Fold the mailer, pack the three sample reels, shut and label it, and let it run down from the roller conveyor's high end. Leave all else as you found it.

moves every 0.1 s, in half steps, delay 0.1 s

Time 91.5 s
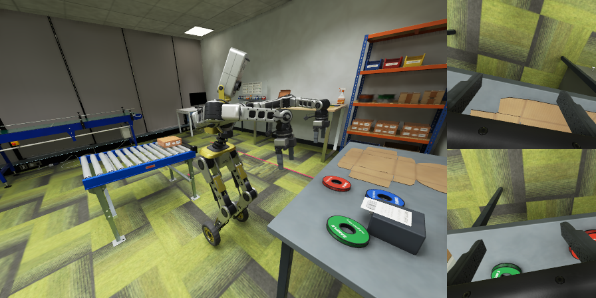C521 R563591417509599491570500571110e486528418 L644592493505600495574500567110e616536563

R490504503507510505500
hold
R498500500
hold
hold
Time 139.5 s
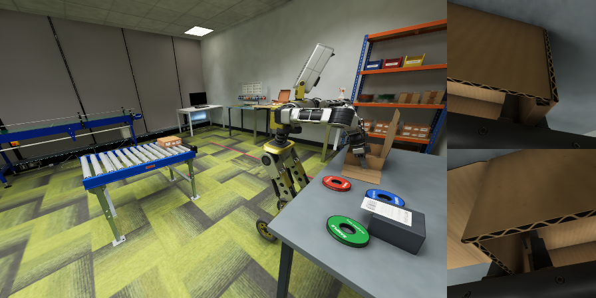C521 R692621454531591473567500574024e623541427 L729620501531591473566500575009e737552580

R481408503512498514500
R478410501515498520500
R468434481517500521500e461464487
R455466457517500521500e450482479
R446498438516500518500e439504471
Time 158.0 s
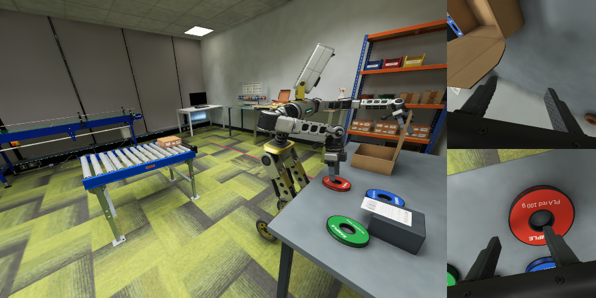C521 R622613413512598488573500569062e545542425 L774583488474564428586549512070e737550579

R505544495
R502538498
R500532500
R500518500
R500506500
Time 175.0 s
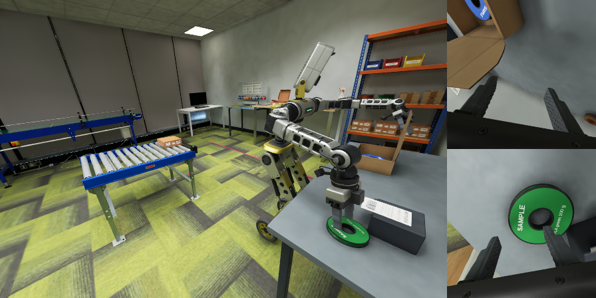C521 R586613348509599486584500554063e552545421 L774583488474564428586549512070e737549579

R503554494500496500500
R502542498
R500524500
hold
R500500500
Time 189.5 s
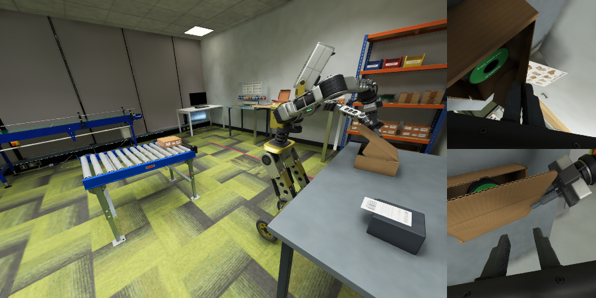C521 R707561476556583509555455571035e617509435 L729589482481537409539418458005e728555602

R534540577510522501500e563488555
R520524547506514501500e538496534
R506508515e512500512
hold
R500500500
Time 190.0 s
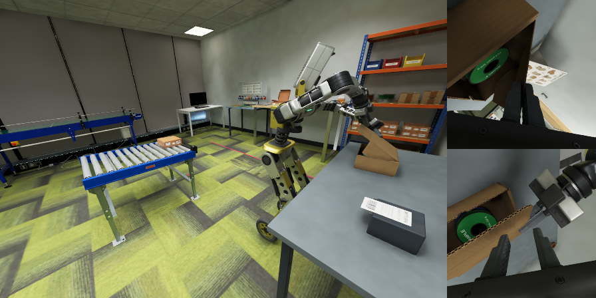C521 R712568489555583505565453560035e626507443 L729589482480537409539418458005e728555602

R498502500500498500465
R490510501500492500500
R479520503500488500500
R474536513500492500500
R475548519
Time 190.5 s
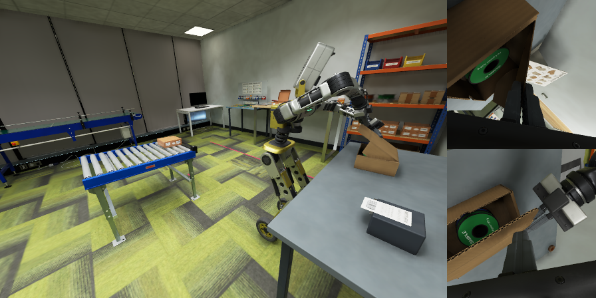C521 R709571490555583508561453564000e625509441 L729589482480537409539418458005e728555602

R484560516
R491566509e518516504
R500564498e518520502
R508556489e518526499
R515548482e517528496
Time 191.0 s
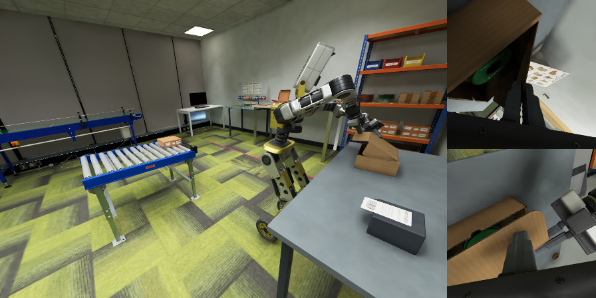C521 R707585492556582509560452564000e628513441 L729590482481538409538418458005e728556602

R519544476
R524536475
R524530475
R517518482
hold
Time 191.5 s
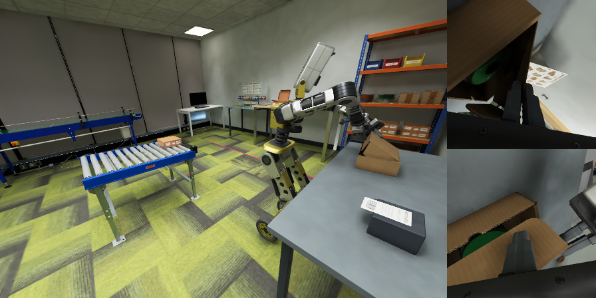C521 R712594487555583509560453564000e631519440 L730590482481537409539418459005e728555602

hold
R503500496
hold
R507500495
R509500495500498500500 L494504503498502500500
R504508499 L491510505493502493500
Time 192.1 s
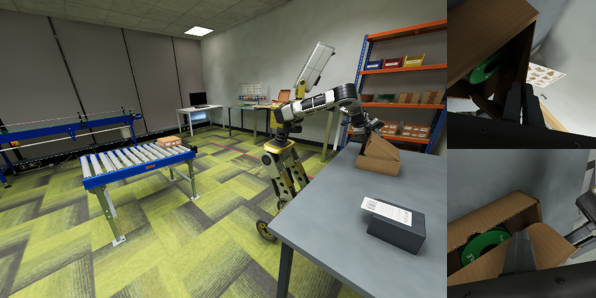C521 R713594487555583510560453565000e631520440 L730590482482537409539418459005e728555602

R500516500 L489516509488502488500
R495518503 L487522508484502484500
R495516505 L487526508484502482500
R495510505e503496506 L489526509484502484500
R494504503 L489524507486502486500
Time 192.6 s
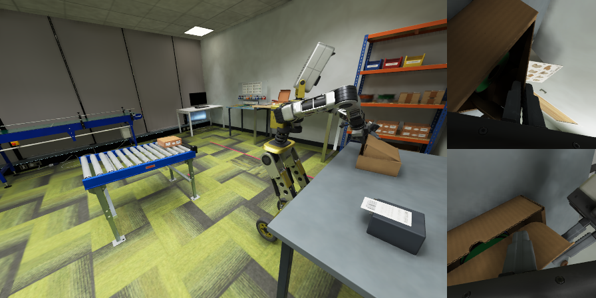C521 R711599488554583510560453565000e632521440 L728594484486526404526408472005e725561605

R490494499498500502500 L491522505490502486500
R482472487492498515500 L494514503495502493500
R477452479488496529500
R489448476485496532500
R504464474488496531500 L496506501
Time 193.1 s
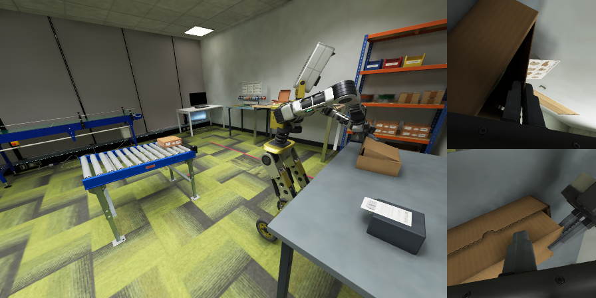C521 R707591485540592504565469569000e631516442 L728596484488521403520405477005e723566606

R519494468491496521500
R523514467496498512500
R515514478
hold
R502502498498500500500
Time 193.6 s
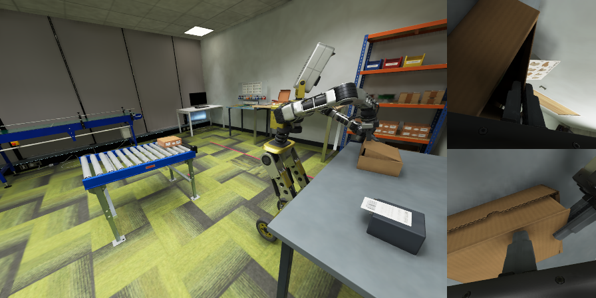C521 R711591479529596502566479572000e634519444 L728597484488521403520405477005e723566606

hold
hold
L496502501500502500521
hold
hold
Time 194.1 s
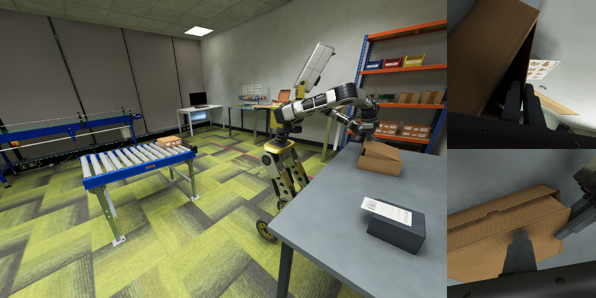C521 R711591479529596501566479572000e635519444 L727597484488521403519405477026e722566606

hold
L505500507
L523500525
L542500544
L555498558
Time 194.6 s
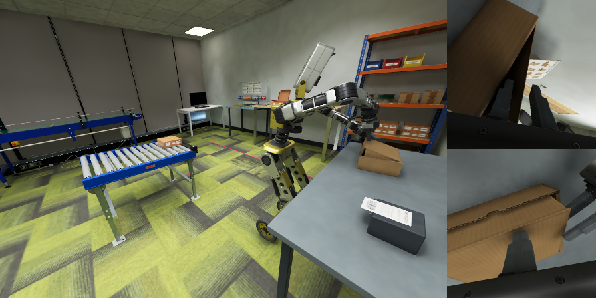C521 R711591479529596501566479572000e635519444 L732597490487521403520405476026e720566610

R500506500 L551484554502500502500e476494531
R500522500 L529450526503496506500e489478519
R500538500 L505432495507492511500e505462507
R500538500 L493452477508490515500e517456494
R500530498 L490478472510490517500e523460483
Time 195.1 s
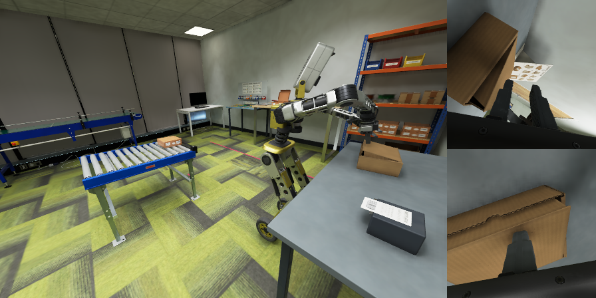C521 R711597479529596501566479572000e636522444 L738586494490525404528408473026e719558614

R502526498 L492490473510488517500e521470481
R500520500 L493496475510488516500
R500514500 L493500479508490515500
R500512500 L493498479508490515500
R500510500 L491500479510490516500
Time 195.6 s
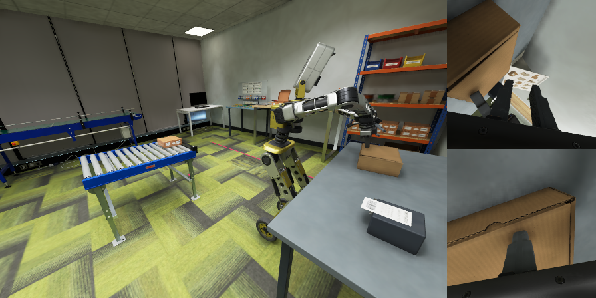C521 R711602479529596501566479572000e637524444 L736585488495532405544416469026e723555609

R500508500 L491498475510488517500
R500506500 L490500472511486520500
R495490491498498500500e494486499 L488500468513486522500
R483458475490494501500e478462495 L489498464515484526500
R480446469488492500500e473458492 L490498468513484524500
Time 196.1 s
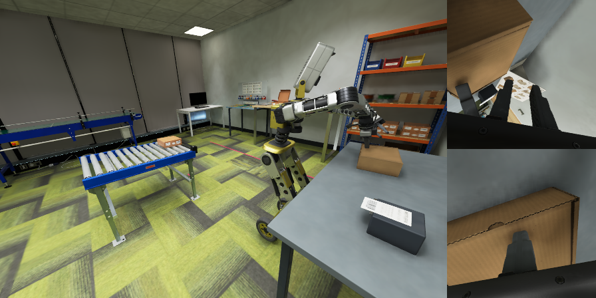C521 R709599477529596498565482574000e635521443 L733585479499542409563430467026e727562601

R488468484e483478494
Re496496497 L499500496502496502500
R502500500
hold
R500500500
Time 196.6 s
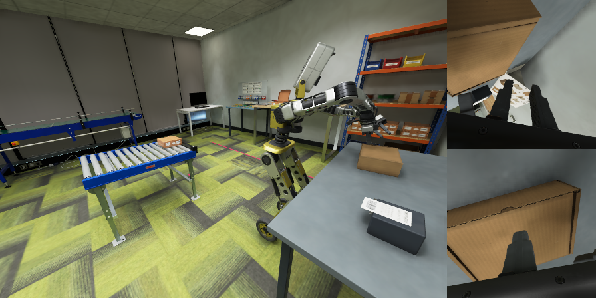C521 R708595474529596496563484576000e633518442 L732584477501545411568434468026e728564598

hold
hold
L502500502
L501500504
L500500502
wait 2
R476496466486492500530 L492500483506492513474
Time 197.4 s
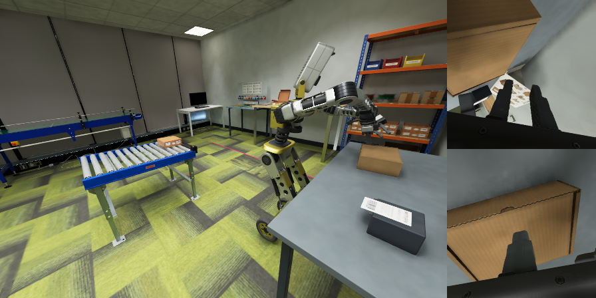C521 R708595474529596496563484576000e633518442 L732584478501545411568434468026e728564599

R453492431472482500500 L487500466513484524500
R445494416468478500500 L484498457516482529500
R445496418468480500500e450466481 L483498459516482529500
R447498420467480502500e452466485 L483498461517480527500
R446496422467480502500e452472485 L483498461517480527500
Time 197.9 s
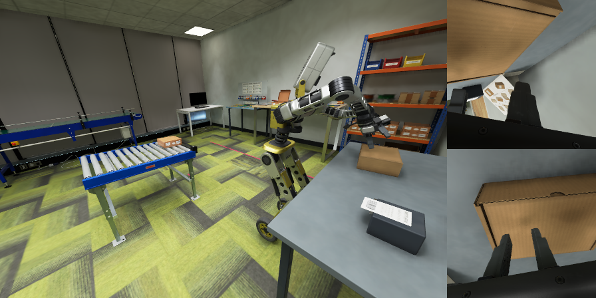C521 R695594456532592477550504587030e620510436 L728584468502556417585456472000e732573581

R447496420467480502500e450478483 L483498459516482529500
R447496420467480502500 L481500461516482529500
R447496420467480502500e438508465 L481498461516482529500
R446496422468480500500e427536447 L481498461516480529500
R446498422468480500500e419550444 L481498461516480529500
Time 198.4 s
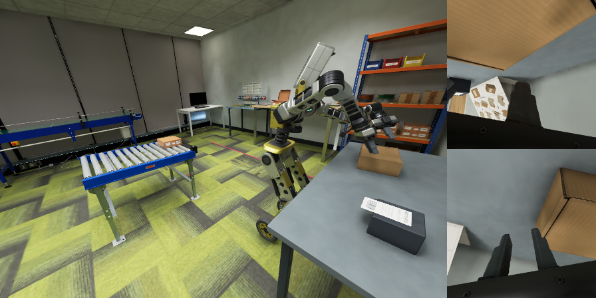C521 R681593434538582457532532589030e603510428 L724584458499568427597484484000e733575561

R448496422468480500500e410558449 L483498463515484524500
R446496424467478502500e399568456 L489498478510490516500
R444498426467480502500e396570467
R439502431468480500500e388576480 L500500500
R436504435468480500500e378576493
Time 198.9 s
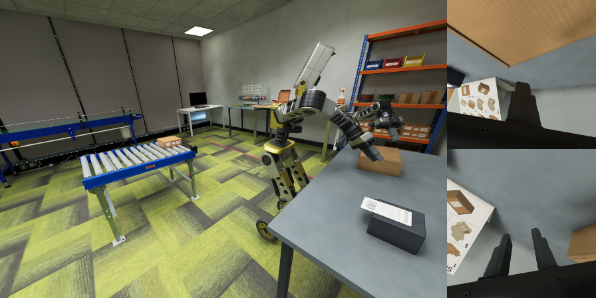C521 R666592413548567443515558580030e575529417 L721583452496575434600500494000e732574552

R430508438468480500500e377574513
R427510443466480499500e373568529
R425512447466478499500e379562546
R420512449468480500500e385542559
R420516451468480500500e398534569
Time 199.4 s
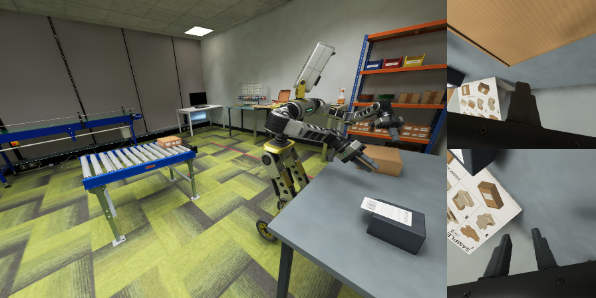C521 R646595397561548436501580560030e542545426 L721583452496574433600500493000e732574552

R422512453468480500500e411526570
R425512457470480500500e429516563
R433512460472482500500e448508551
R442512466476484501500e466504538
R452508471480488499500
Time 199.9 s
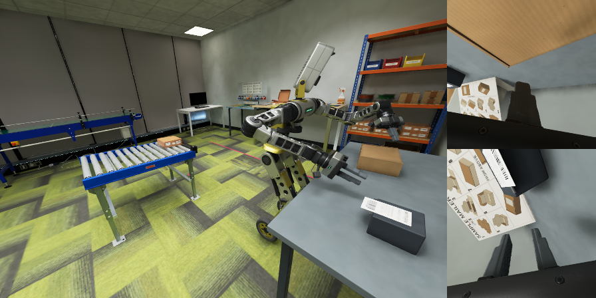C521 R626598385572530437492593535030e525550442 L721583452496574433600500493000e732574552

R459506476482490500500
R461506476484488500500
R459508474484488500500
R455508474482490500500e495494503
R455508476480488499500e503484492
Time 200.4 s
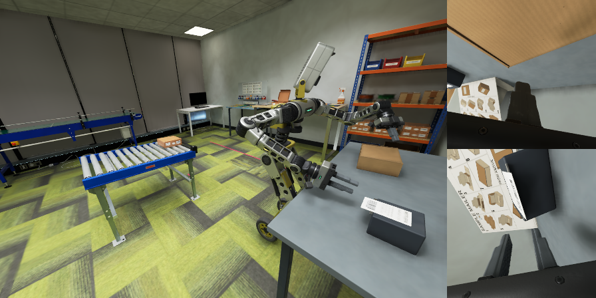C521 R614601378578520441489598518030e521551446 L721583452496574433600500493000e732574552

R462508481484488500500e508488487
R479504489490492501500
R494500497
R500498500500500500500
hold
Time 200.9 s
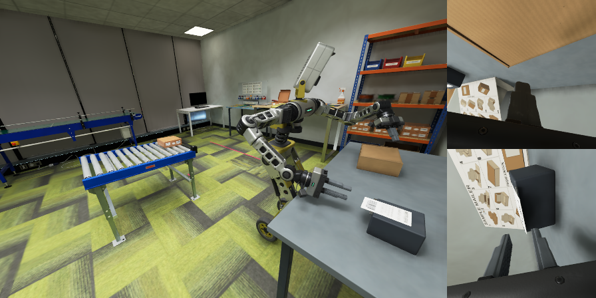C521 R607602374582514445488599508030e522549445 L721583452496574433600500494000e732574552

hold
R519508480
R534516462
R536514461
R526508469
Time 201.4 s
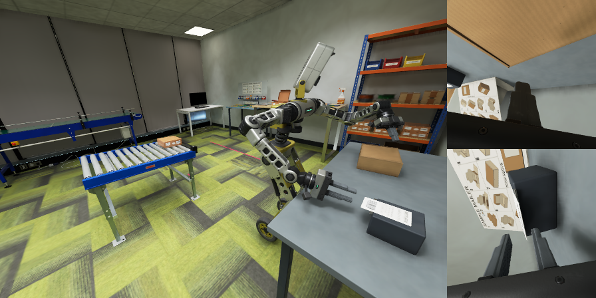C521 R612604369582514445488599508030e528549437 L721583451496575433600500494000e732574552

R522506475
R519506478
R512502488
hold
hold
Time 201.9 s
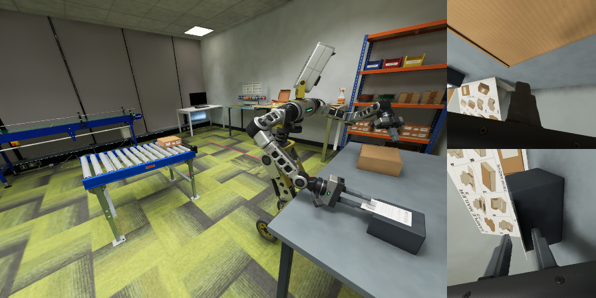C521 R617605364582514445488599508030e533550433 L721583452496574433600500493000e732574552

hold
R500500500500500500470
hold
hold
hold
